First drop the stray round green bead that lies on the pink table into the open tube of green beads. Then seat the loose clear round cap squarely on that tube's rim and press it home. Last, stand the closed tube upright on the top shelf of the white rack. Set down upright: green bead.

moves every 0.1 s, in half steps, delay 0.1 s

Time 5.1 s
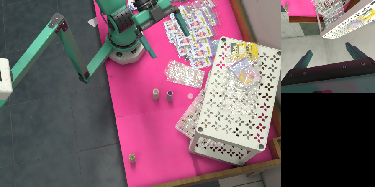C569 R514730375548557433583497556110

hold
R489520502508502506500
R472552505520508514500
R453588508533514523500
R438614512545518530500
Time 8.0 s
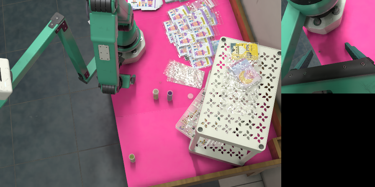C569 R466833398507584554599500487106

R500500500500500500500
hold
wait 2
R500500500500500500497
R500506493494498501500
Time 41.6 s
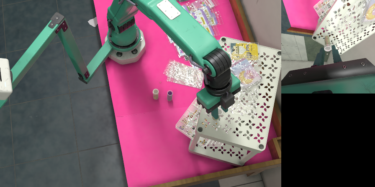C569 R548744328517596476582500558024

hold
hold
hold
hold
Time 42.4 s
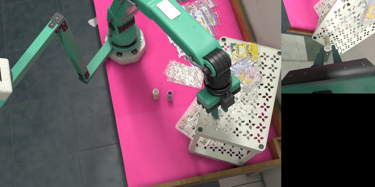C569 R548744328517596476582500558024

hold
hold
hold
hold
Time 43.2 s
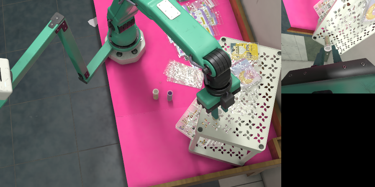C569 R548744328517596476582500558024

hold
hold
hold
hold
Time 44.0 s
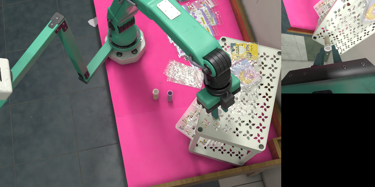C569 R548744328517596476582500558024

hold
hold
hold
hold
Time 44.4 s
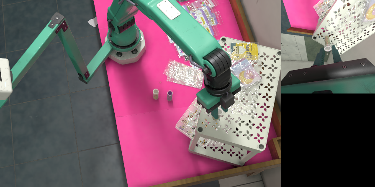C569 R548744328517596476582500558024

hold
hold
hold
hold
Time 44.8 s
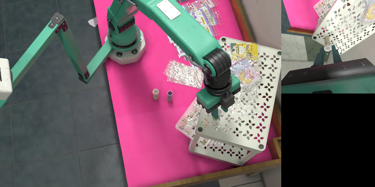C569 R548744328517596476582500558024

R496510499
R494518498
R494522498
R496520499
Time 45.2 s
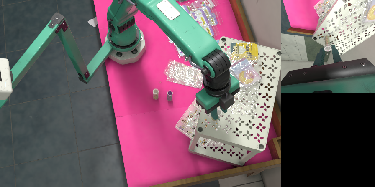C569 R547745328517596476582500558024

R497514500
hold
R500504500
hold
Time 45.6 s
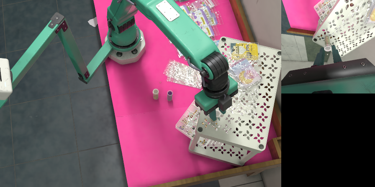C569 R547748328517596476582500558024

hold
hold
hold
hold
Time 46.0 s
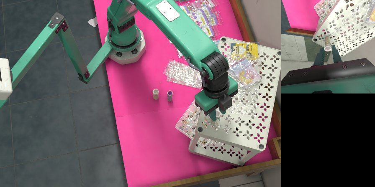C569 R547748328517596476582500558024

R500500500500500500509
hold
hold
R500500500500500500509
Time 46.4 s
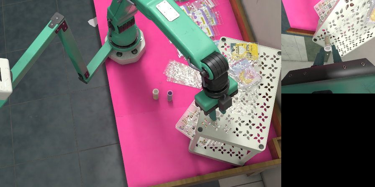C569 R547748328517596476582500558025

hold
hold
R500500500500500500509
hold
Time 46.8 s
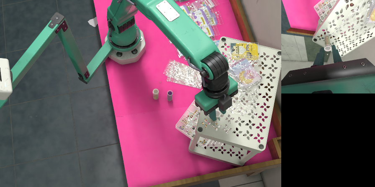C569 R547748328517596476582500558025

hold
hold
hold
hold
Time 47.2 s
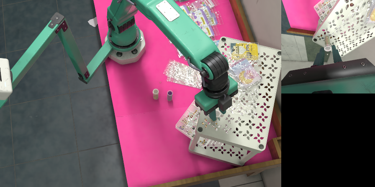C569 R547748328517596476582500558025

hold
hold
hold
hold
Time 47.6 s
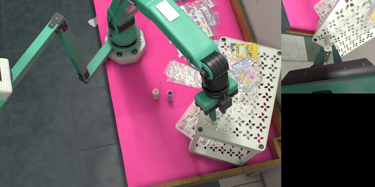C569 R547748328517596476582500558025

hold
hold
hold
hold
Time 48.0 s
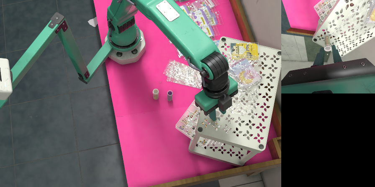C569 R547748328517596476582500558025

hold
hold
hold
hold
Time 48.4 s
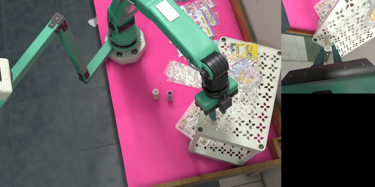C569 R547748328517596476582500558025

hold
hold
hold
hold
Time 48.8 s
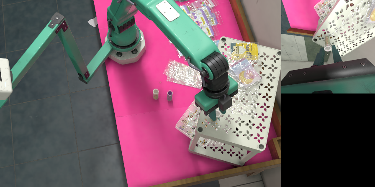C569 R547748328517596476582500558025

hold
hold
hold
hold
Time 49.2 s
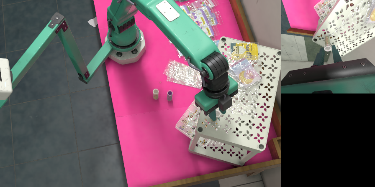C569 R547748328517596476582500558025

hold
hold
hold
hold
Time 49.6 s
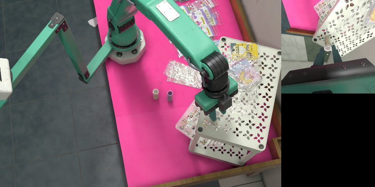C569 R547748328517596476582500558025

hold
hold
hold
hold
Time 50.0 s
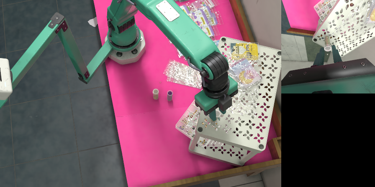C569 R547748328517596476582500558025

hold
hold
hold
hold
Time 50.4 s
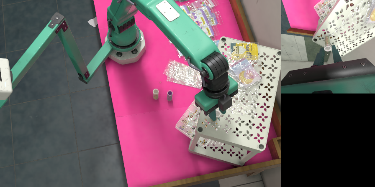C569 R547748328517596476582500558025

hold
hold
hold
hold
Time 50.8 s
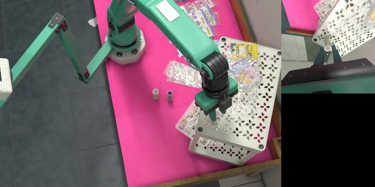C569 R547748328517596476582500558025

hold
hold
R500500500500500500515
R500500500500500500504
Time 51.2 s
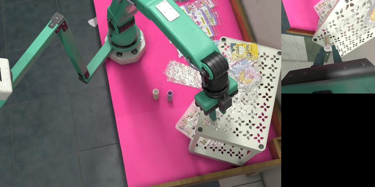C569 R547748328517596476582500558025

hold
hold
hold
hold
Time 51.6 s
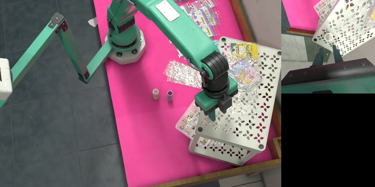C569 R547748328517596476582500558029

hold
hold
hold
hold
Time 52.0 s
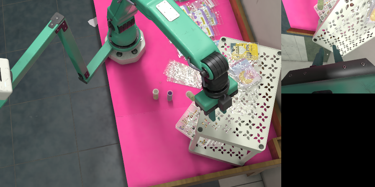C569 R547748328517596476582500558029

hold
hold
hold
hold
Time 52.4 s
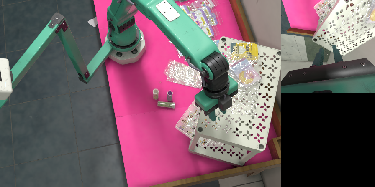C569 R547748328517596476582500558029

hold
hold
hold
hold
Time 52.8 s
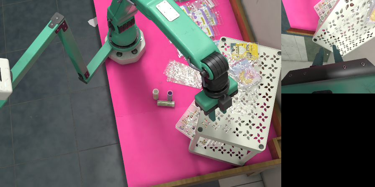C569 R547748328517596476582500558029

hold
hold
hold
hold
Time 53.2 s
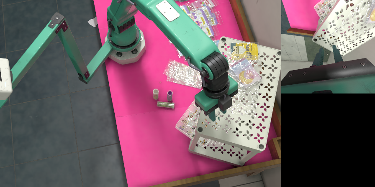C569 R547748328517596476582500558029

hold
hold
hold
hold
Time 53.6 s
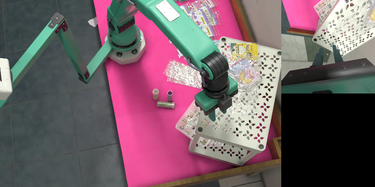C569 R547748328517596476582500558029

hold
hold
hold
hold
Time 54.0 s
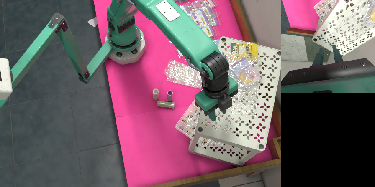C569 R547748328517596476582500558029

hold
hold
hold
hold
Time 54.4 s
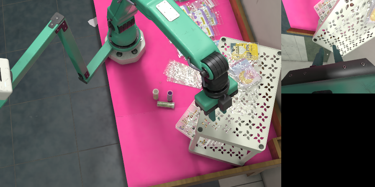C569 R547748328517596476582500558029

hold
hold
hold
hold
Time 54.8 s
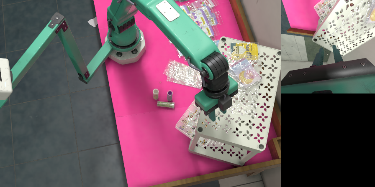C569 R547748328517596476582500558029

hold
hold
hold
hold
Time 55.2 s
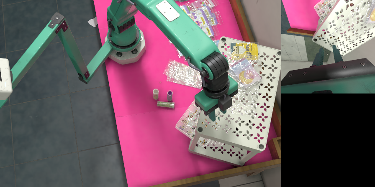C569 R547748328517596476582500558029

hold
hold
hold
hold
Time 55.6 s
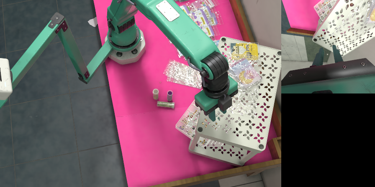C569 R547748328517596476582500558029

hold
hold
hold
hold
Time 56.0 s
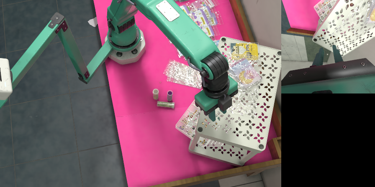C569 R547748328517596476582500558029

hold
hold
hold
hold
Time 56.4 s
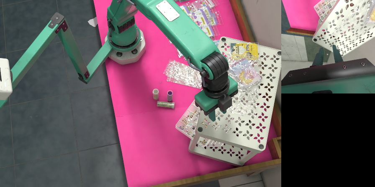C569 R547748328517596476582500558029

hold
hold
hold
hold
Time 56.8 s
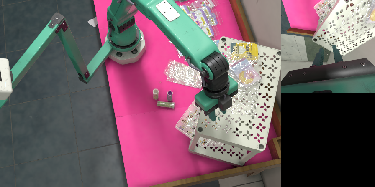C569 R547748328517596476582500558029

hold
hold
hold
hold
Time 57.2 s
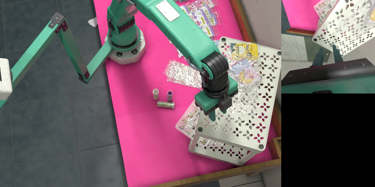C569 R547748328517596476582500558029

hold
hold
hold
hold
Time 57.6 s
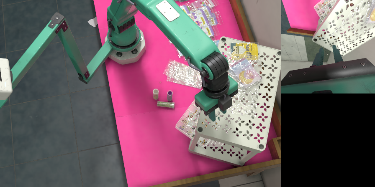C569 R547748328517596476582500558029

hold
hold
hold
hold
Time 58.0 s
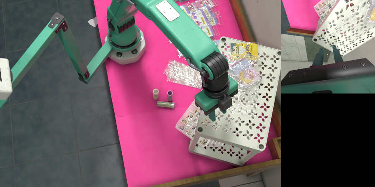C569 R547748328517596476582500558029

hold
hold
hold
hold
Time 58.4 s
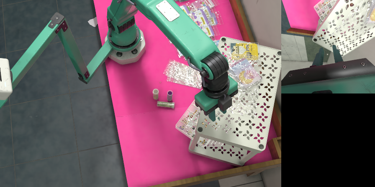C569 R547748328517596476582500558029

hold
hold
hold
hold
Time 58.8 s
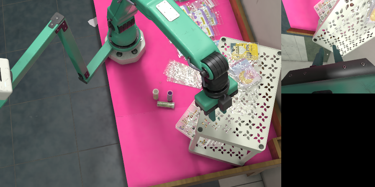C569 R547748328517596476582500558029

hold
hold
hold
hold
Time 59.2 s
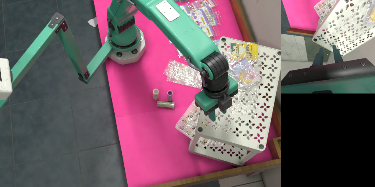C569 R547748328517596476582500558029

hold
hold
hold
hold
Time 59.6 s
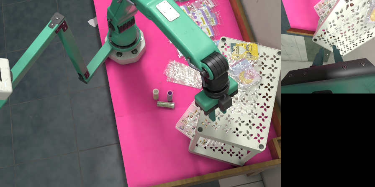C569 R547748328517596476582500558029

hold
hold
hold
hold
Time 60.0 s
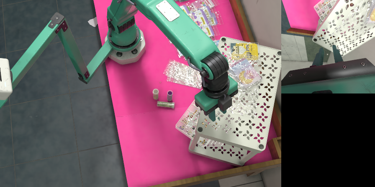C569 R547748328517596476582500558029

hold
hold
hold
hold
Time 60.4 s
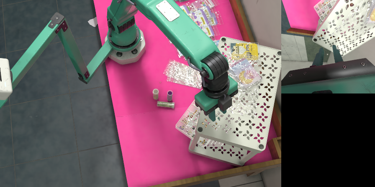C569 R547748328517596476582500558029

hold
hold
hold
hold
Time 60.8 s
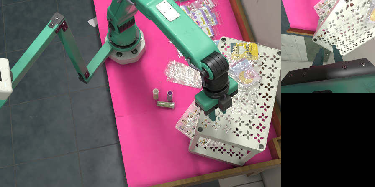C569 R547748328517596476582500558029

hold
hold
hold
hold
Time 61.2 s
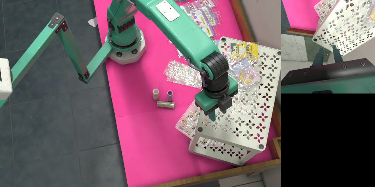C569 R547748328517596476582500558029

hold
hold
hold
hold
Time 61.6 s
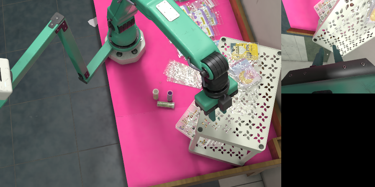C569 R547748328517596476582500558029

hold
hold
hold
hold
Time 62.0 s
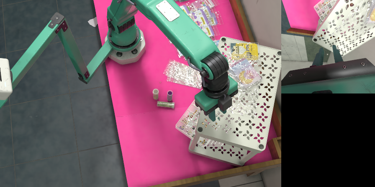C569 R547748328517596476582500558029

hold
hold
hold
hold
